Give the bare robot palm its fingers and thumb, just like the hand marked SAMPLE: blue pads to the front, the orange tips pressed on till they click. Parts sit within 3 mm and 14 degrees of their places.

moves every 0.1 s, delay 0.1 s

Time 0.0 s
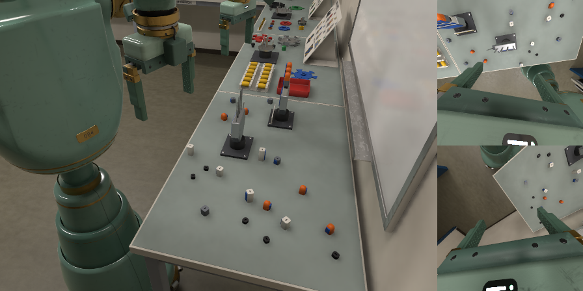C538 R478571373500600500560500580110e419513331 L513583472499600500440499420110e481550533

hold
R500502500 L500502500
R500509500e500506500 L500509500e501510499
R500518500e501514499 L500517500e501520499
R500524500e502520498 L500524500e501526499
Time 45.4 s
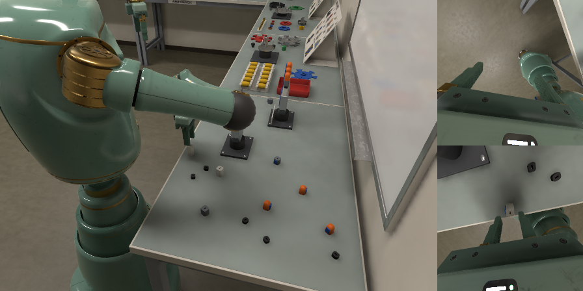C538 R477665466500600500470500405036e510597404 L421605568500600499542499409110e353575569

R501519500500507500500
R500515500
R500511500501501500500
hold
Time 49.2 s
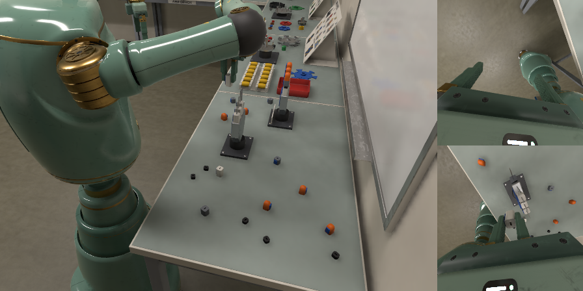C538 R512611482500600499592500461021e513550411 L421605568500600499542499409110e353575569

R525499511500487500500
R522506509500493499500
R513506505500497499500
hold
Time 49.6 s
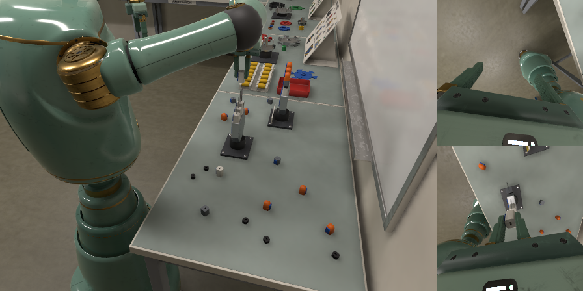C538 R521611486500600499596500474021e512550415 L421605568500600499542499409110e353575569

hold
hold
hold
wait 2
R499506500500499501500
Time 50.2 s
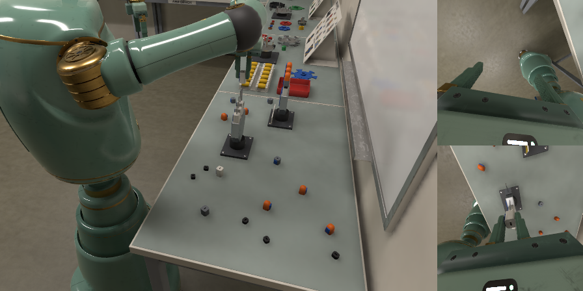C538 R521611486500600499596500474021e512550415 L421605568500600499542499409110e353575569

R499513500
R499515500
R499512500
R499510499
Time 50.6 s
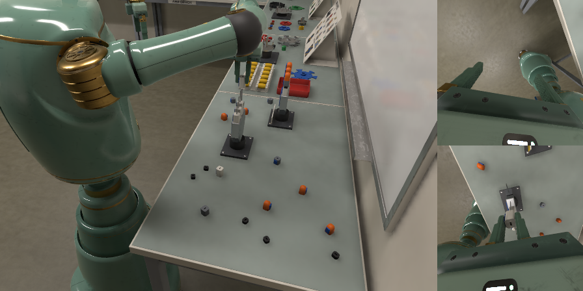C538 R521617486499600499597501475021e513554416 L421605568500600499542499409110e353575569

R500509499
R500505500
hold
hold
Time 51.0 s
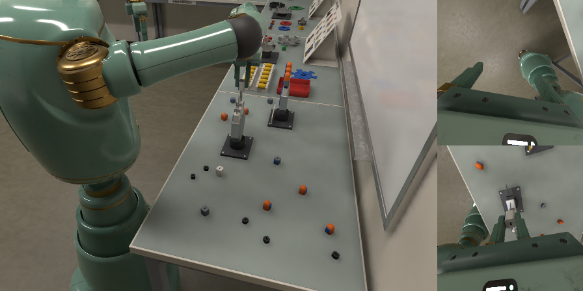C538 R521620486499600499597500475021e513555416 L421605568500600499542499409110e353575569

hold
R500510499
R500522500
R499532500
R499535500
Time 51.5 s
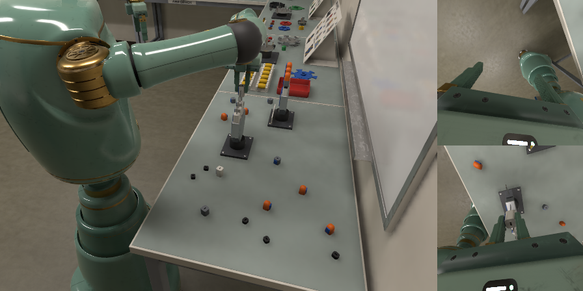C538 R521628486499600499597500475021e513560417 L421605568500600499542499409110e353575569

R499532500
R499526499501500501515
R499514500
R499505500
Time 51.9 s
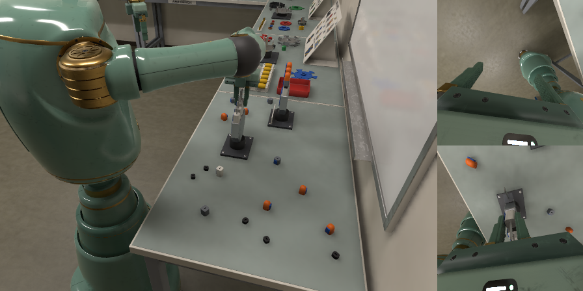C538 R521639486499600499597501475036e513567417 L421605568500600499542499409110e353575569

hold
hold
hold
R500488499
R500475499
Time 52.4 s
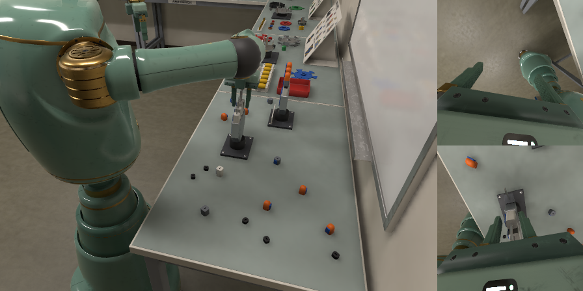C538 R521637486499600499597501475036e513566417 L421605568500600499542499409110e353575569

R500462500
R500454499499500500500
R499449498499499500500
R497448496500497500500
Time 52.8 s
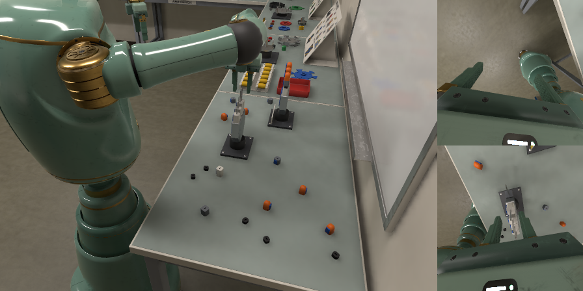C538 R521619486499600499597501475036e513554415 L421605568500600499542499409110e353575569

R493451491500495500500
R488458484499494500500
R482475477499493500500
R477493471500493500500
